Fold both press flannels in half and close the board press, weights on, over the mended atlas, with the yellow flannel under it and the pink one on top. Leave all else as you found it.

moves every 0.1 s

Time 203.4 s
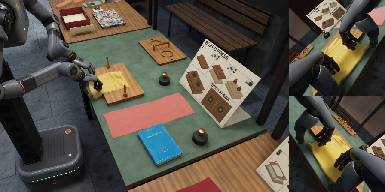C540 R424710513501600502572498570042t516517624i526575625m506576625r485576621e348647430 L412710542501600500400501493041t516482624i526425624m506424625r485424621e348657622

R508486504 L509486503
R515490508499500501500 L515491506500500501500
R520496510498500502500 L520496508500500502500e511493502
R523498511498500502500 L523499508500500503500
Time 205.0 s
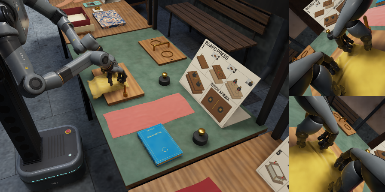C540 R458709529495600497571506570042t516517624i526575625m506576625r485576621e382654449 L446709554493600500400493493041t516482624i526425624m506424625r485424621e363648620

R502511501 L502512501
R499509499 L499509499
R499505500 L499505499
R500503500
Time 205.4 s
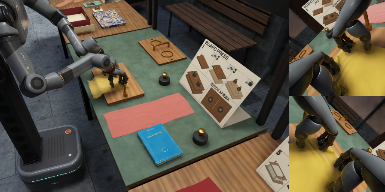C540 R458713529495600497572506570042t516517624i526575625m506576625r485576621e382654451 L446713554494600500400494493041t516482624i526425624m506424625r485424621e363649619

R500501500
hold
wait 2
R500502500 L500501500
R500503500 L500502500
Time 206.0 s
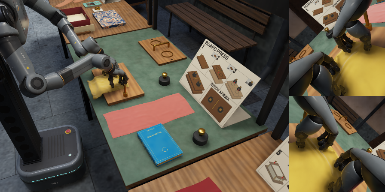C540 R458713529495600497572505570042t516517624i526575624m506576624r485576621e382655451 L446713554494600500400494493041t516482624i526425624m506424625r485424621e363649619

R500503500 L500502500
hold
Li500499500
Ri500501501
R500502500 Li500499501
R501502500i500502501 L501502501
R502502501 L503502502
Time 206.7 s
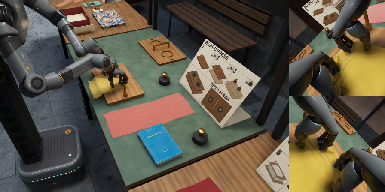C540 R459713530496600497572505570041t516517624i526574625m506576624r485576621e382655451 L446713554494600500400494493041t516482624i526425625m506425624r485424621e363649618

R504502501i500503500 L504502502i500498500m500499500
R506502502 L506502503
R508502503 L508502504i500497500
R509502504i500503500 L509502504
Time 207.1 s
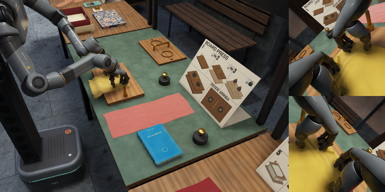C540 R461713530496600497572505570042t516517624i526575625m506576624r485576621e383655452 L448713555494600500400494493041t516482624i526425625m506424624r485424621e364649618

R509502504 L508502504i500497501m500499501
R509502504 L508502504
R509502504499500500500i500503500 L509502505i500497500
R509502504 L509503505
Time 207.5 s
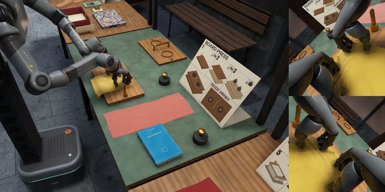C540 R464713532496600497571505570042t516517624i526576624m506576624r485576621e386654455 L452713556494600500400494493042t516482624i526425625m506424625r485424621e365648617

R510502504 L509503505
R510502504 L509502505m500499500
R509502504 L509502504
R509502504i500502501 L508502504
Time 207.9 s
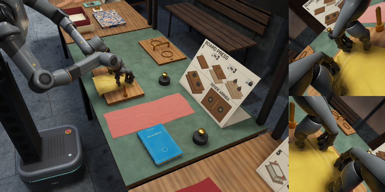C540 R468713534496600497571505570042t516517624i526576624m506576624r485576621e389654458 L455713558494600500400494493042t516482624i526424625m506424625r485424621e367647617

R508502503m500501501 L507502504
R506502502 L506502503
R505502502 L506502503
R504502502 Lm500498500
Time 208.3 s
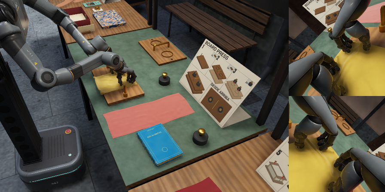C540 R470713535496600497571505570042t516517624i526576625m506576625r485576621e391653459 L458713559494600500400494493042t516482624i526424625m506424625r485424621e368647616

L502502501
L501502501
hold
Ri500502500 Lm500500501
Li500499501
R501502500m500501500 Lt500501500i500498501m500499501r500499500
R501499500i500502500 L501499501
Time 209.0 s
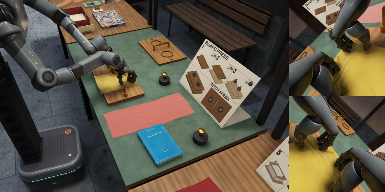C540 R471713535496600497571505570042t516517624i526576625m506576625r485576621e391653460 L458713559494600500400494493042t516482624i526424625m506424625r485424621e368647616

R501495500t500498500i500504500m500503500r500502500 L500496501t500502500i500496500m500497500r500498500
R501486500 L500489501r500498500
R501478500t500498500i500501500r500502500 L500482501t500502500i500499499
R500470498t500494500i500504500m500506500r499506500 L498473503t500506500i500496500m500495500r499494500
